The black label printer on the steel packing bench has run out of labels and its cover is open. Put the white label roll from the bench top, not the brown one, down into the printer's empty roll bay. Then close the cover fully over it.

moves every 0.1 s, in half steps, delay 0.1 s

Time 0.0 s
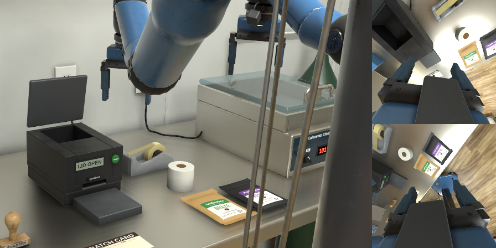C518 R547574569499600499600501491094e580539501 L473597582500600500599500489094e492559507

hold
L509506501503498501500
L522518506507496501500
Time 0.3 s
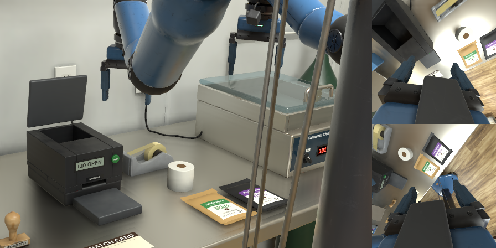C518 R547574569499600499600501491094e580539501 L474598582499600502600501490094e492559506

L538532512513492501500
L551546518522488500500
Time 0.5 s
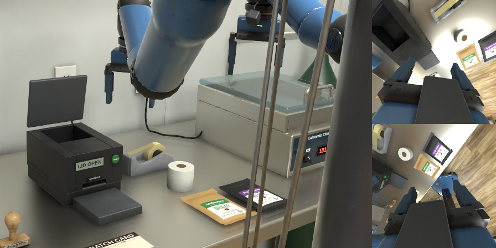C518 R547574569499600499600501491094e580538501 L479602584499600508600502494094e495563504

R501498497 L556550520526486500500
L553548517529484501500
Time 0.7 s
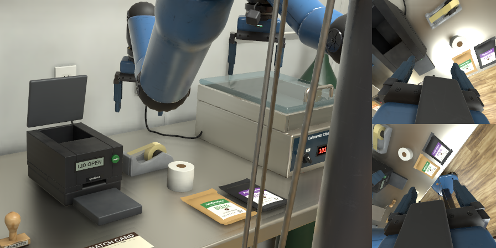C518 R547574569499600499600501491094e580539501 L484607585498599515600502498094e498568500

L548544517529482503500
L546544516527484502500
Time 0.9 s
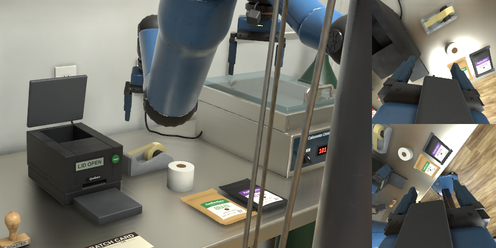C518 R547574569499600499600501491094e580539501 L489612587496597526600503506094e502573495

L548548517527484502500
L550554516529484501500
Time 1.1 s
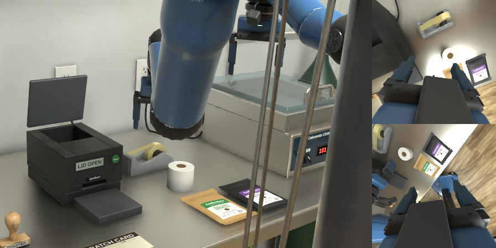C518 R547573569499600499600501491094e580539501 L495617589493593535599503512094e505577491

L554558516526486500500
L556560515520488502500
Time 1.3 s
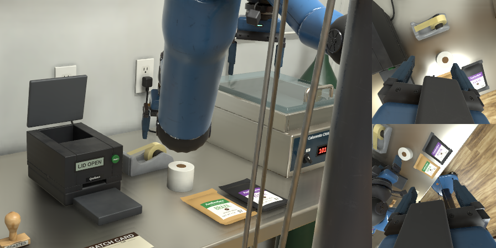C518 R547573569499600499600501491094e580539501 L502625592490589545598501519094e508581486

L547552513513494501500
L534538508506498500500
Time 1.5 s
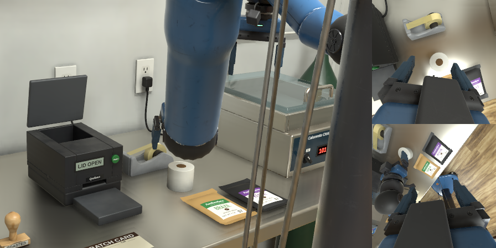C518 R547573569499600499600501491094e580539501 L506630593489587548598501521094e511582485

L517522504
hold
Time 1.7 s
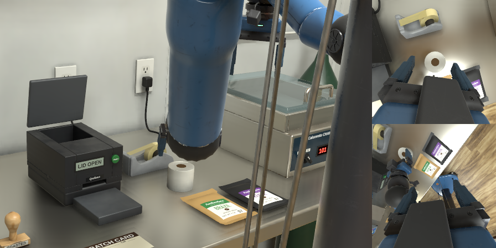C518 R547573569499600499600501491094e580539501 L508633593489587549598500521094e512582485

hold
L501498497
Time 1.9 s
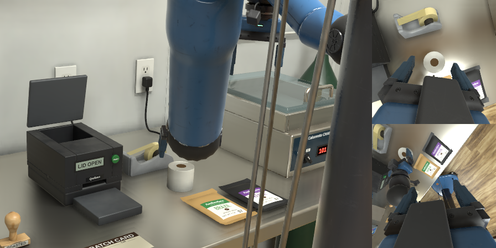C518 R547574569499600499600501491094e580539501 L508633593489587549598500521094e512582485

hold
L502508504
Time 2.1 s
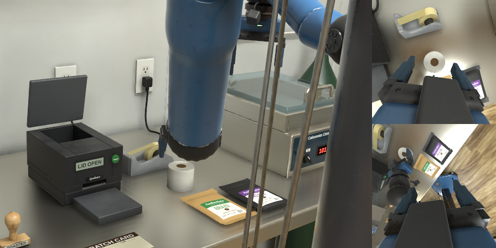C518 R547573569499600499600501491094e580539501 L508633593489587549598500521094e512582485

L501520513
L501530517
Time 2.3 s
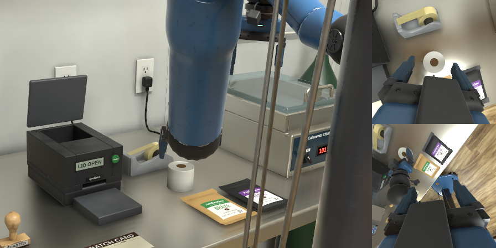C518 R547573569499600499600501491094e580539500 L509636595489587549598500521094e512581486

L502538514
L501536508
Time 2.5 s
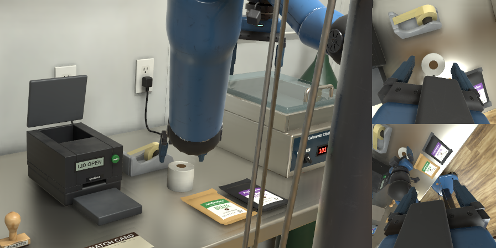C518 R547573569499600499600501491094e580539501 L509639596489587549598500521094e512579488

L499526503
L500514500
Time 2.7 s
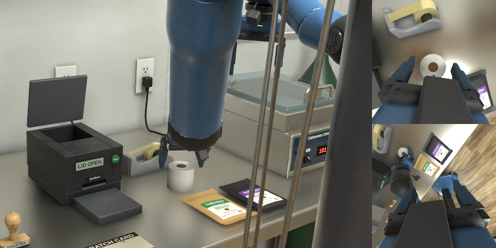C518 R547574569499600499600501491094e580539501 L509642597489587549598500521094e512578489

hold
hold
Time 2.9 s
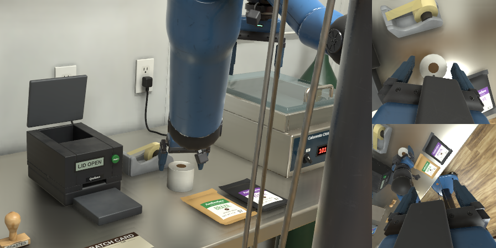C518 R547573569499600499600501491094e580539501 L509643597489587549598500521094e512578489

L500498500500500500460
L500500500500500500460
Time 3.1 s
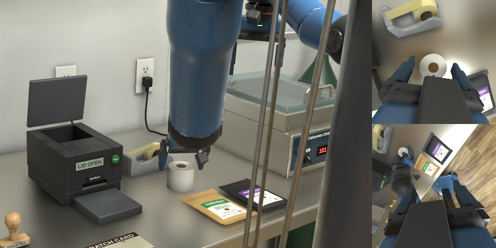C518 R547573569499600499600501491094e580539501 L509643597489587549598500521094e512578489

L500500500500500500460
L500498500500500500460
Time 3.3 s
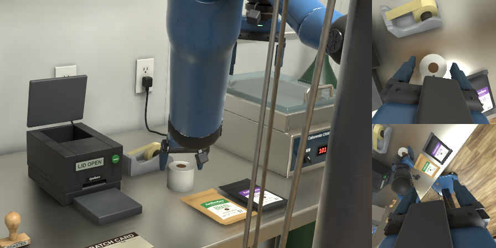C518 R547573569499600499600501491094e580539501 L509643597489587549598500521076e512578489

L500498500500500500460
L500498500500500500490
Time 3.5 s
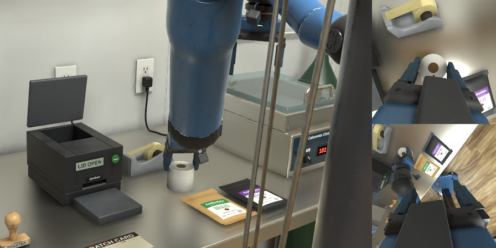C518 R547574569499600499600501491094e580539501 L509643597489587549598500521068e512578490

L499498498500500500490
L499498498500500500490
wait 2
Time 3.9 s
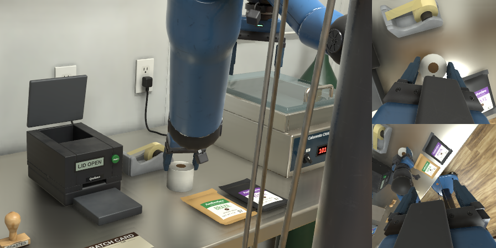C518 R547574569499600499600501491094e580539501 L509643597489587548598500521068e512578489

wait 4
L502496499
hold
hold
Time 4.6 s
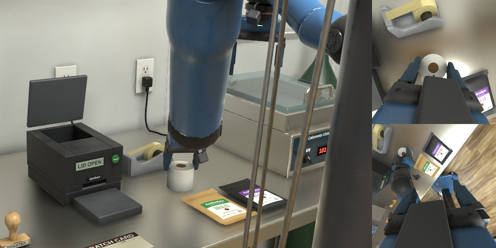C518 R547574569499600499600501491094e580539501 L509643597489587548598500521068e512578489

L499494498
L501478497
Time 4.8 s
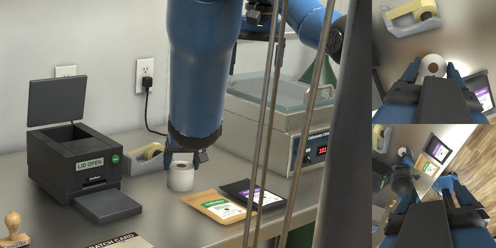C518 R547574569499600499600501491094e580539501 L509642597489587548598500521068e512578489

L503458497
L501430497501498502500
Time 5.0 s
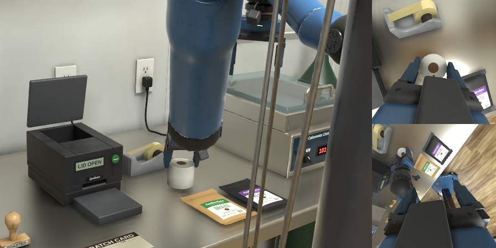C518 R547574569499600499600501491094e580539501 L509637596489587548598500521068e512579488

L497406499501496502500
L493396499500492500500
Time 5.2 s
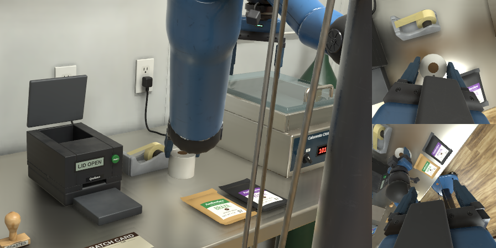C518 R547574569499600499600501491094e580539501 L509625596488587549597501523068e512579488

L487398499500488500500
L463408500500484500500
